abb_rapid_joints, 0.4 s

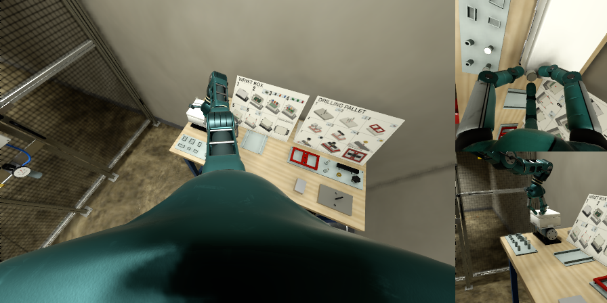R joints -5 57 32 25 -109 38, 637 93 181, 22 3 -97, 83 -53 17, 30, tips 0 -23 152, 20 12 153, -20 12 153. Torso joints 826. Base. Camera 93 0 853, 45 1 -89, 1 -100 0
MoveAbsJ [-4.9,57.0,32.3,24.6,-108.6,37.8], vmax, fine, tool0;
g_MoveTo 29.8;
Set_thumb [0.0,-23.1,152.3];
Set_index [20.2,11.6,152.6];
Set_middle [-20.1,11.6,152.8];
Set_torso [826.1];
Set_base [0.0,0.0,0.0];

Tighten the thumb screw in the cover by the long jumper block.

MoveAbsJ [-11.3,57.7,32.1,-8.6,-113.3,-12.0], vmax, fine, tool0;
g_MoveTo 29.4;
Set_thumb [0.0,-23.2,152.3];
Set_index [19.9,11.9,152.7];
Set_middle [-19.9,11.9,152.9];
